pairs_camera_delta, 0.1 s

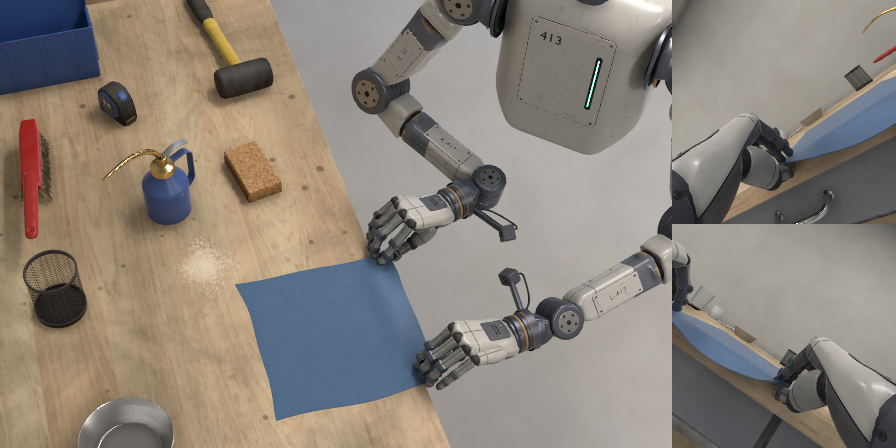R 78 55 1805, -68 71 18, -51 -28 -81, 1, tips 15 36 125, 21 50 126, 4 54 125, -13 52 122, -28 55 110. L 138 220 1673, -74 62 26, 55 34 77, 6, tips 16 -35 124, 21 -57 125, 4 -54 125, -13 -54 122, -28 -56 110. Camera 1436, 1 -64 -77

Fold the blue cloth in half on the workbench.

R: position x=+1 y=-2 z=-2 rotation rx=-0.1 ry=+0.0 rz=+0.0 grip=-1 thumb thumb_x=+0 thumb_y=+6 thumb_z=+0 index index_x=+0 index_y=-3 index_z=-1 middle middle_x=+0 middle_y=-5 middle_z=+0 ring ring_x=+0 ring_y=-5 ring_z=-1 little little_x=+1 little_y=-6 little_z=+0 | L: position x=+0 y=-2 z=-2 grip=-6 thumb thumb_x=-1 thumb_y=-4 thumb_z=+0 index index_x=+0 index_y=+5 index_z=+0 middle middle_x=+0 middle_y=+5 middle_z=+0 ring ring_x=+0 ring_y=+6 ring_z=+0 little little_x=+0 little_y=+6 little_z=+0
